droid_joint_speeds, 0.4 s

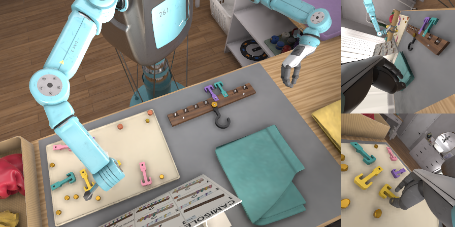R joints 67 74 -95 68 101 -93 -172, 281 -564 37, 0 0 -100, -95 30 0, 11, tips 15 28 124, 15 65 126, 7 43 74. L joints 65 15 -38 50 86 -74 -106, 634 97 147, 44 -25 -86, 34 94 -10, 10, tips 15 -34 124, 21 -59 125, 4 -59 125. Torso joints 320. Base. Camera 651 -587 880, -34 35 -87, 77 63 -5

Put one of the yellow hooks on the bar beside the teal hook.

[-0.05, -0.05, -0.01, -0.06, 0.01, 0.05, -0.02, 0.89, 0.000, 0.000, 0.000, 0.000, 0.000, 0.000, 0.000, 0.000, 0.000, 0.00, 0.00, 0.00, 0.00, 0.00, 0.00, 0.00, 0.89, 0.000, 0.000, 0.000, 0.000, 0.000, 0.000, 0.000, 0.000, 0.000, 0.000, 0.000, 0.000, 0.000]
